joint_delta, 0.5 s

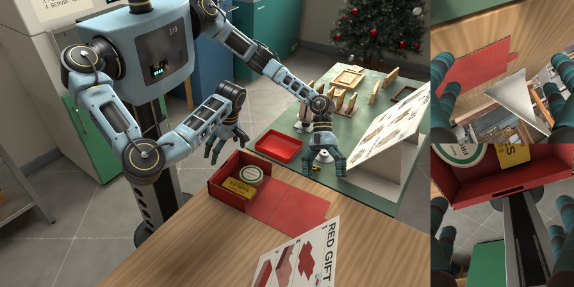R joints 55 18 -80 110 -114 98 14, 309 10 953, -14 2 -99, -29 -96 2, 110, tips 18 -63 131, 19 63 131, -19 63 131, -19 -63 131. L joints 39 32 -48 66 -92 48 -8, 604 137 891, 36 -64 -68, 88 0 47, 98, tips 18 58 131, 19 -57 131, -19 -57 131, -19 57 131. Torso joints 801. Base. Camera 718 -563 1578, -47 60 -65, 82 57 -6

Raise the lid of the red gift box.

R512512479525530499356501t500500500i500500500m500500500r500500500 L500500500500500500501501t500500500i500500500m500500500r500500500 B500500500
